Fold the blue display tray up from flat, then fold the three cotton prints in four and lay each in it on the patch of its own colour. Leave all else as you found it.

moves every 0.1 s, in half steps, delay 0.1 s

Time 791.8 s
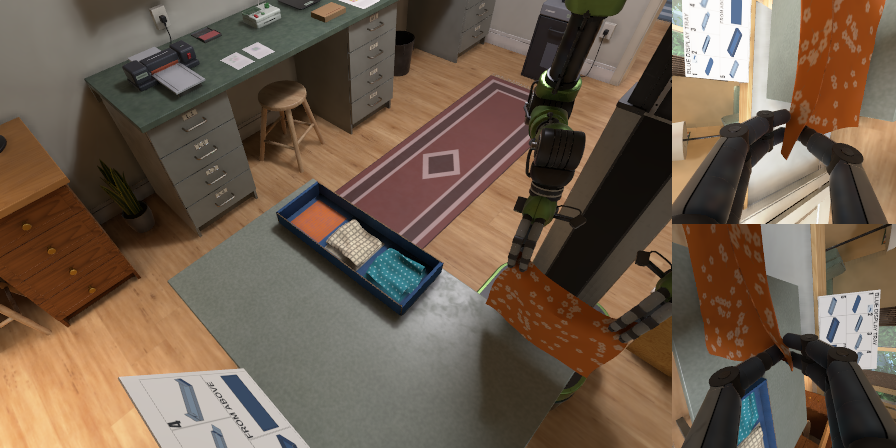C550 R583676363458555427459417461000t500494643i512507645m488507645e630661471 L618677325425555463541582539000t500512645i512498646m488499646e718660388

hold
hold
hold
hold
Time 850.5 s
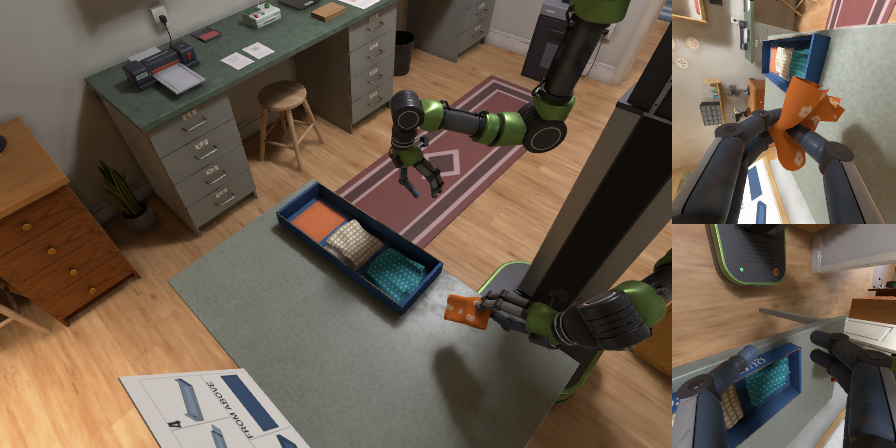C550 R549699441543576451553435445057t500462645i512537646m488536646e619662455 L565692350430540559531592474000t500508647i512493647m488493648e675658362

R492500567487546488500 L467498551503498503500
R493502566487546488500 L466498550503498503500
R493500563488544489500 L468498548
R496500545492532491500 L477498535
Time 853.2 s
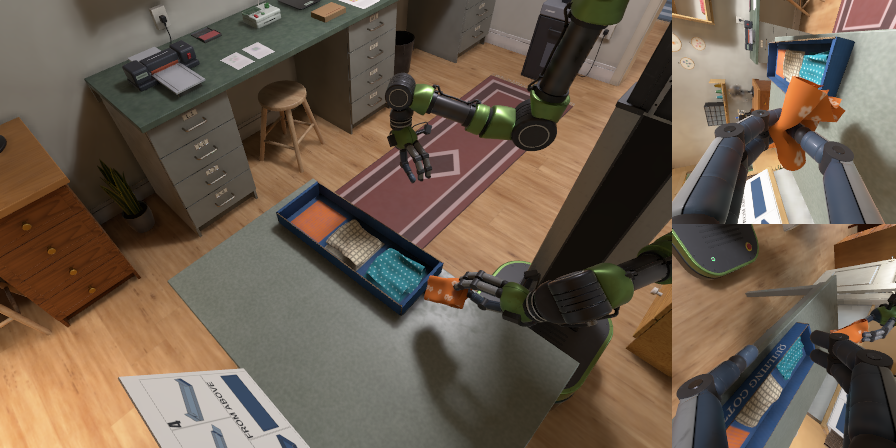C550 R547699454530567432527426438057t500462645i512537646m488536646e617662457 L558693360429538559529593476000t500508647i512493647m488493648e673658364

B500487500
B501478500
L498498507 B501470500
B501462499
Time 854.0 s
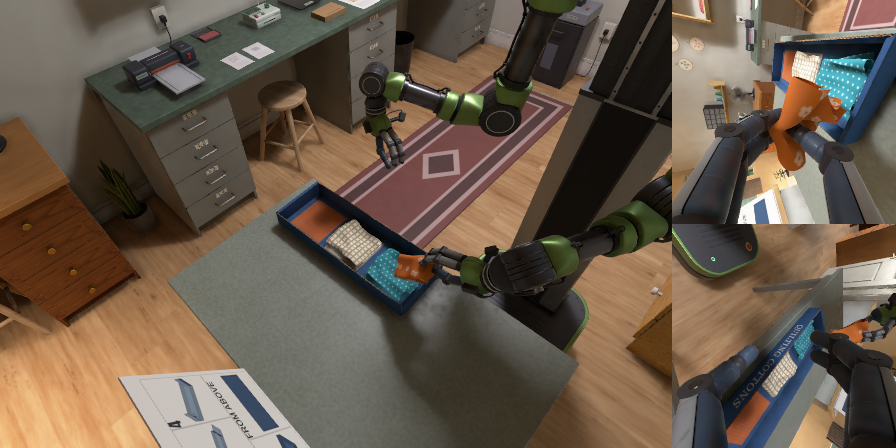C550 R527699475529567432527426438057t500462645i512537646m488536646e596662477 L538692381429537559529593477000t500508647i512493647m488493648e652658384

B501438499
B502436500
B502436500
B502436499
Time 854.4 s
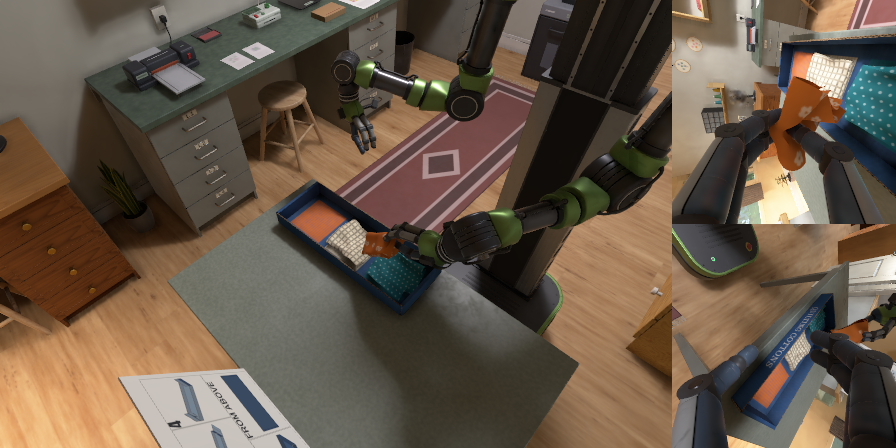C550 R505699497529567432527426438057t500462645i512537646m488536646e577662496 L516692403429538560529593476000t500508647i512493647m488493648e633658403

B501439499
B502442500
B502447500
B501452499
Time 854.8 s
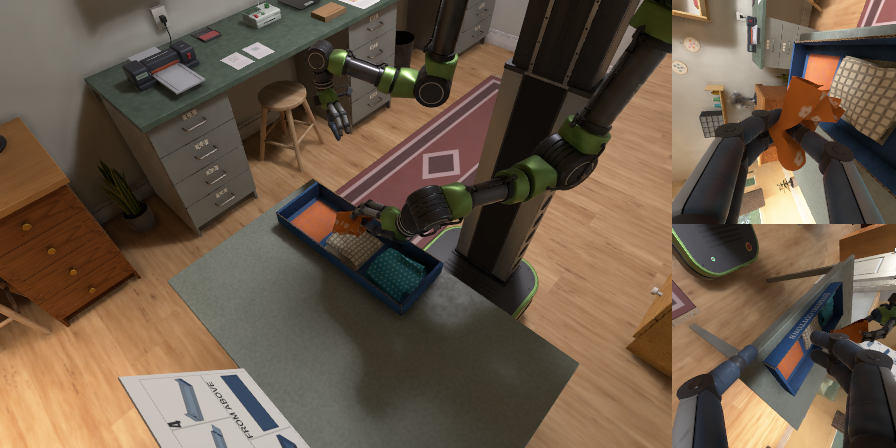C550 R489699512529567432527426438057t500462645i512537646m488536646e560662514 L500692418429538560529593476000t500508647i512493647m488493648e616658421

B501458499
B501465500
B501473500
B500481500
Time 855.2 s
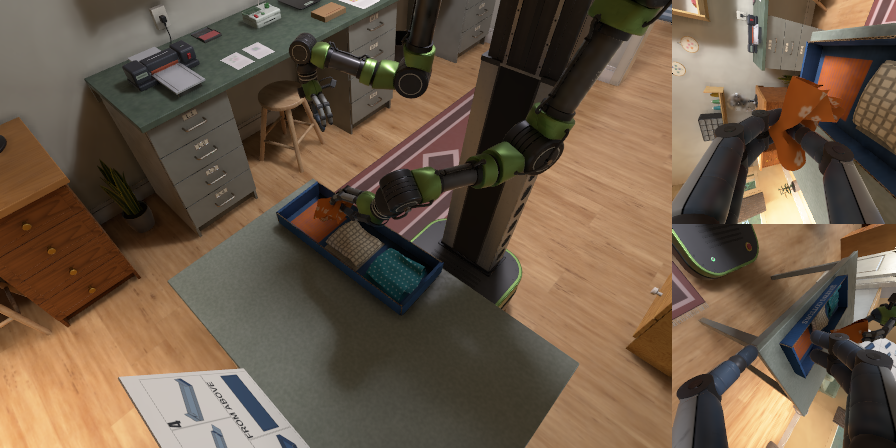C550 R479699523529567432526426438057t500462645i512537646m488536646e549662525 L489692429429538560529593476000t500508647i512493647m488493648e605658432

B500490500
hold
hold
hold
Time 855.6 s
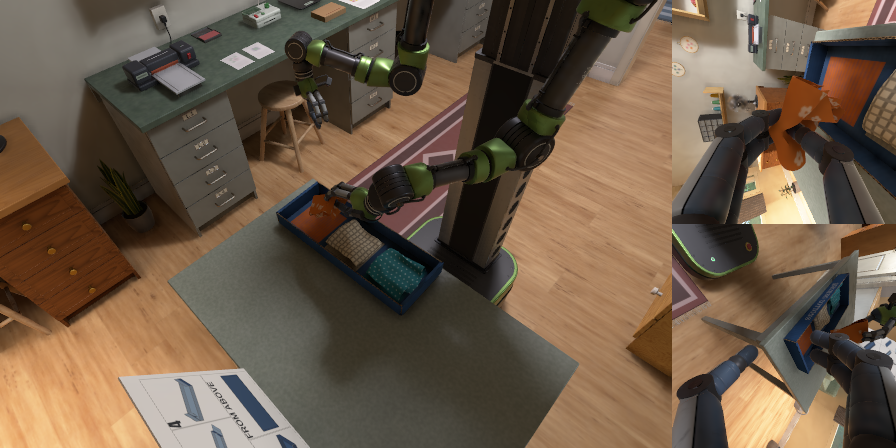C550 R477699525529567432527426438057t500462645i512537646m488536646e548662527 L488692430429537560529593476000t500508647i512493647m488493648e603658434

hold
hold
hold
hold
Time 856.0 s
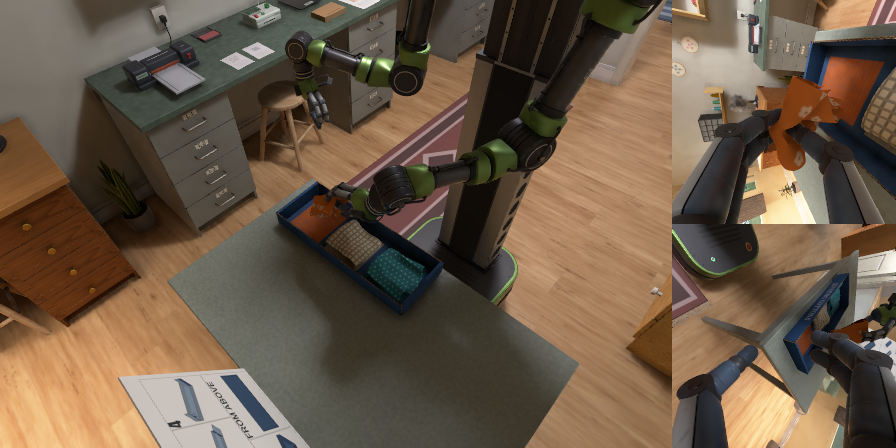C550 R477699525529567432526426438057t500462645i512537646m488536646e547662527 L488692431429538560529593476000t500508647i512493647m488493648e603658433

L504498499
hold
hold
hold
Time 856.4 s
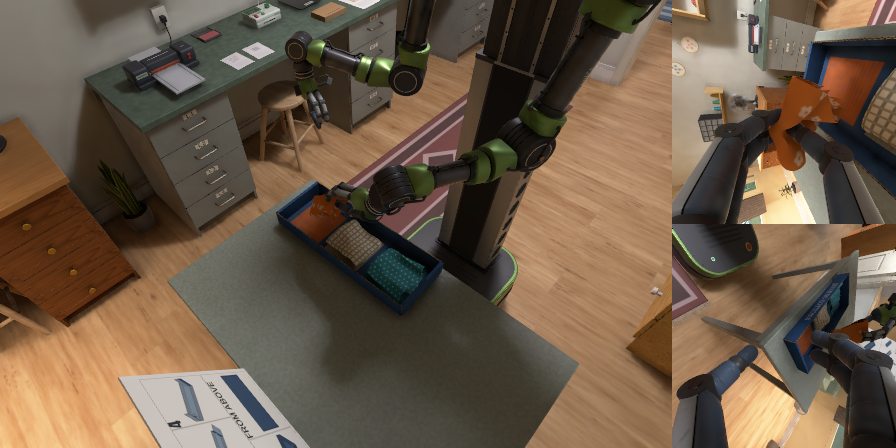C550 R477699525529567432527426438057t500462645i512537646m488536646e547662527 L488692430429537560529593476000t500508647i512493647m488493648e603658434

L498498504
R503498500 L481500524
L462500545
L447502564
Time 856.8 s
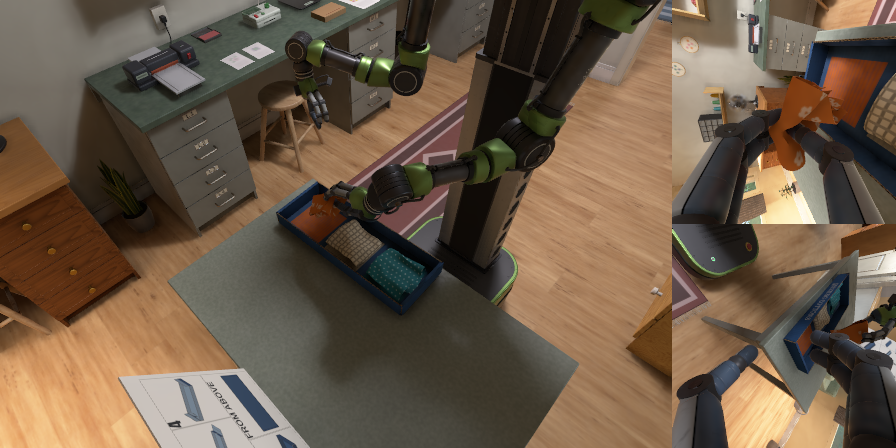C550 R477699525529567432527426438057t500462645i512537646m488536646e547662527 L486693433429537560529593476000t500508647i512493647m488493648e601658434

L440502572500498500500
L436500576
L437500577498498501500
L436500576498498501500
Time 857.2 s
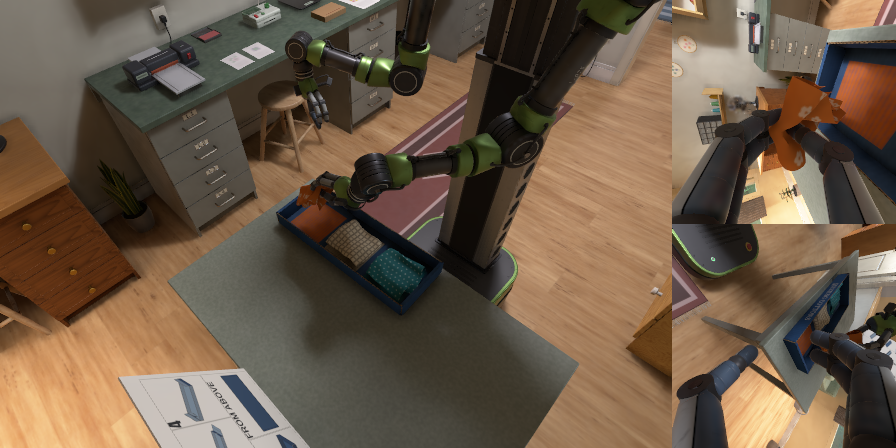C550 R477699525529567432527426438057t500462645i512537646m488536646e547662527 L475693445429538559529593476000t500508647i512493647m488493648e594655436

L437502574
L437504574
L437508574
L437510574
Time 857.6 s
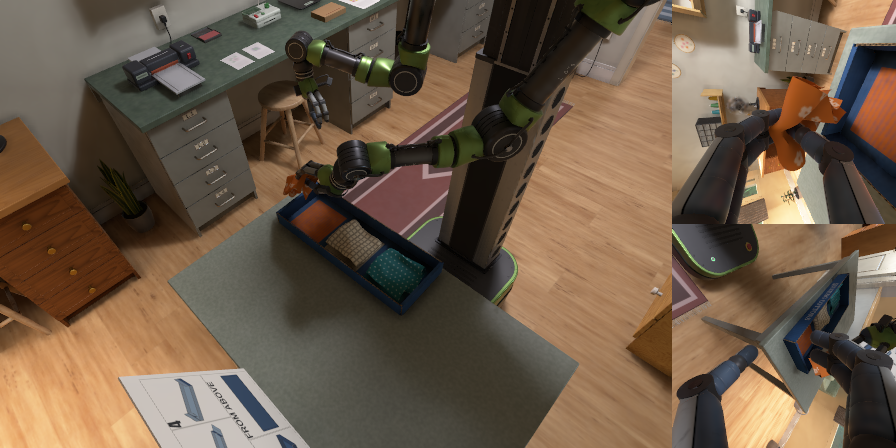C550 R477699525529567432527426438057t500462645i512537646m488536646e547662527 L463694459428538559529593476000t500508647i512493647m488493648e585651439

L440514572
L454520554
L470530536
L487536519
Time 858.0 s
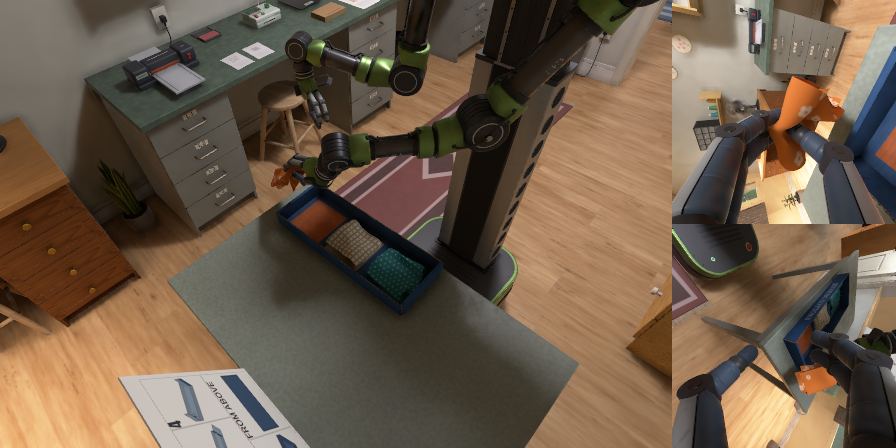C550 R477699525529567432527426438057t500462645i512537646m488536646e547662527 L456698467428538559529593476000t500508647i512493647m488493648e577646442

L496538508
L507540499
L512538490
L521532482
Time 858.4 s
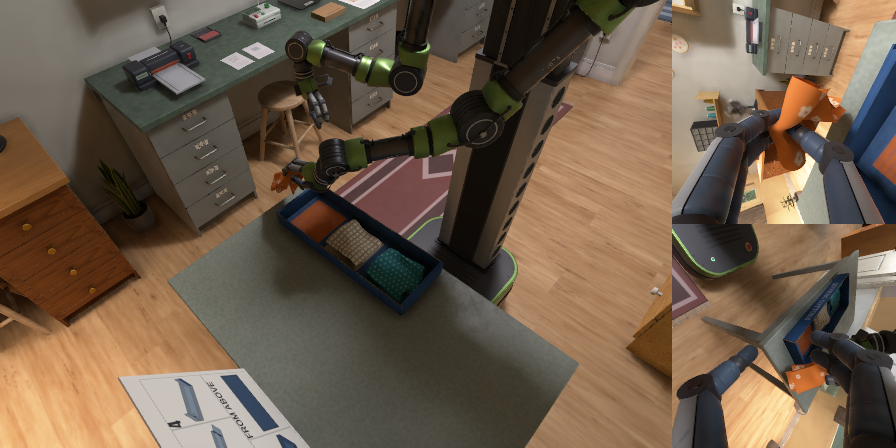C550 R477699525529567432527426438057t500462645i512537646m488536646e547662527 L456704467428537559529593476000t500508647i512493647m488493648e575645442

L529528475499500498500
L532522473
L532520470497500497500
L532520470497500497500
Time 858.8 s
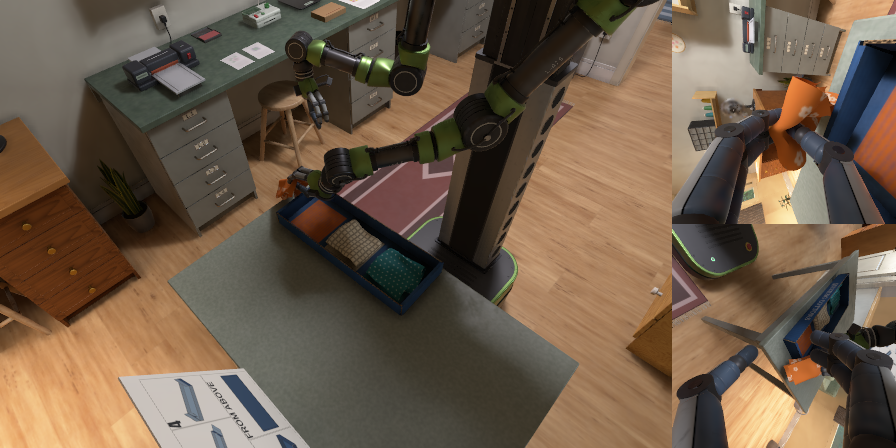C550 R477699525529567432527426438057t500462645i512537646m488536646e547662527 L460708463429539558530592476000t500508647i512493647m488493648e578647441

L532520470496500495500
L534522472496500495500
L532522473496500495500
L523514481
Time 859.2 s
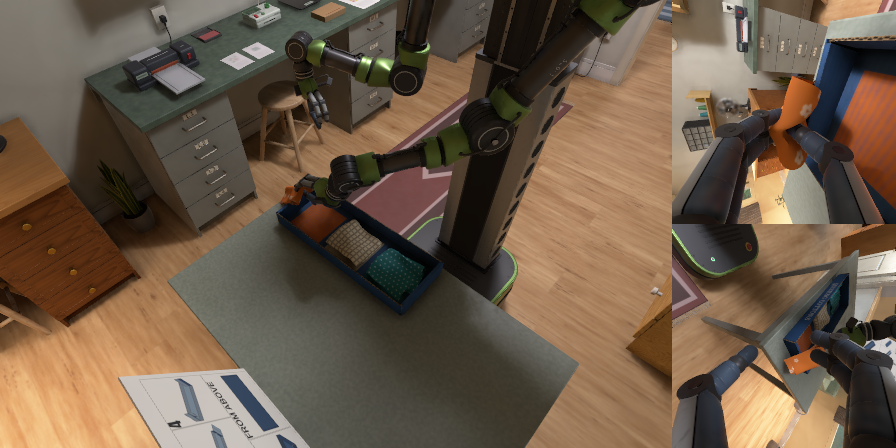C550 R477699525529567432527426438057t500462645i512537646m488536646e547662527 L465712458430542558532591474000t500508647i512493647m488493648e581649439

hold
hold
hold
hold
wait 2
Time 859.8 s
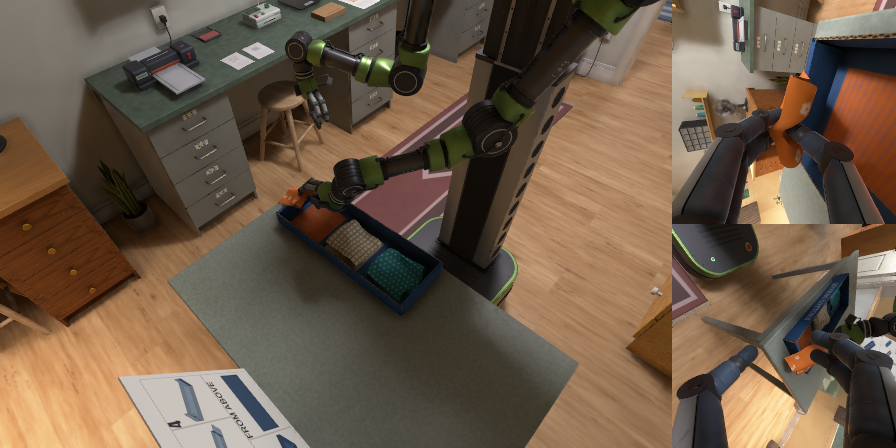C550 R477699525529567432527426438057t500462645i512537646m488536646e547662527 L466713457430542557533591473000t500508647i512493647m488493648e582649439

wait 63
L511506491497500497500
L518512484495500494500
L525520476494498492500
L528520474492498491500
L529520473492500491500
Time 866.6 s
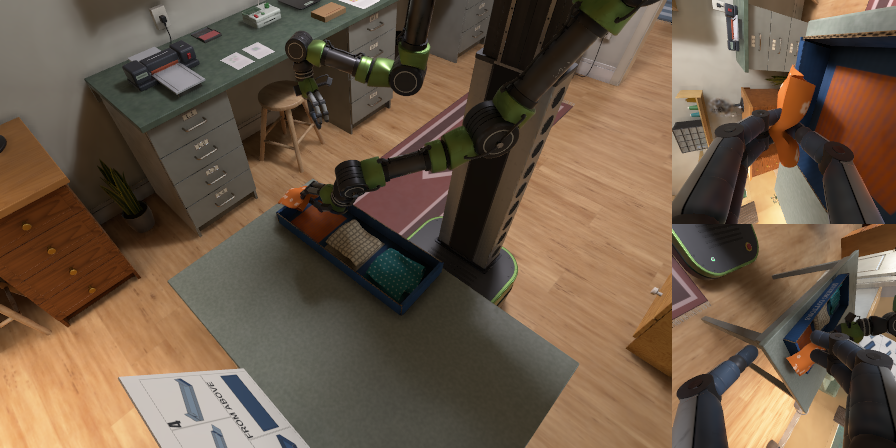C550 R477699525529567432527426438057t500462645i512537646m488536646e547662527 L469716454431547556536588471000t500508647i512493647m488493648e583650439

L529520473490500488500
L530520474488500486500
L529520475487500485500
L529518475487500485500
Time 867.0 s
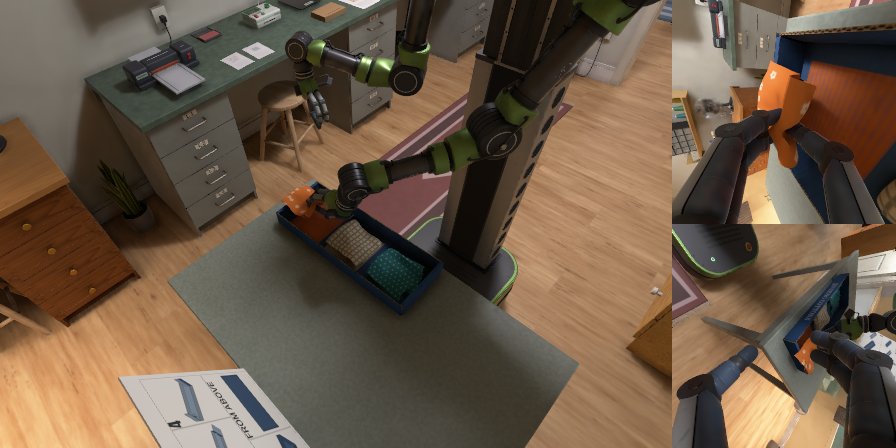C550 R477699525529567432527426438057t500462645i512537646m488536646e547662527 L474720449435556552543583465000t500508647i512493647m488493648e585651438

L526518475486500483500
L525516476484500482500
L523516481484500482500
L520514483484500482500
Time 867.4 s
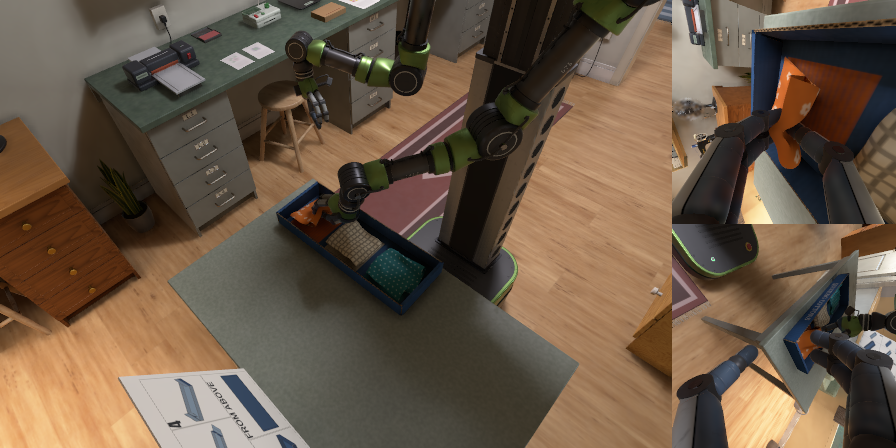C550 R477699525529567432527426438057t500462645i512537646m488536646e547662527 L477723446441565548550576459000t500508647i512493647m488493648e584651438

L517514486484500482500
L515514487484500482500
L514516488485500479500
L511516491486500480500
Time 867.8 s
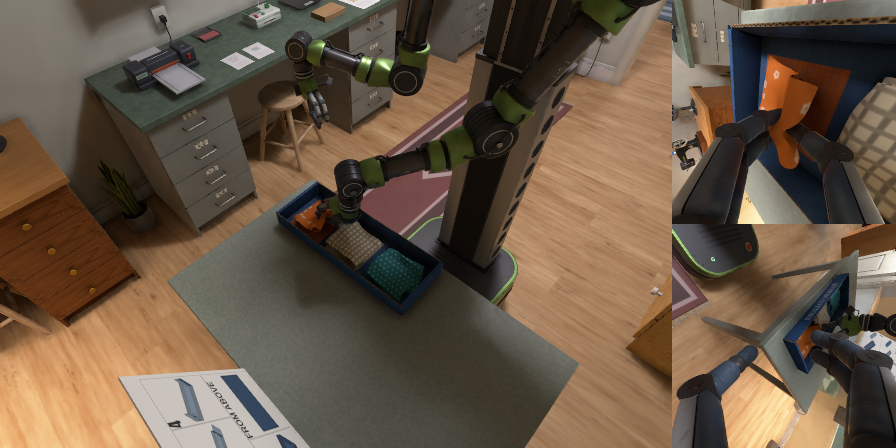C550 R477699525529567432527426438057t500462645i512537646m488536646e547662527 L479726444448574542557567453000t500508647i512493647m488493648e581649438

L509516495486500480500
L506510498490500488500
hold
hold
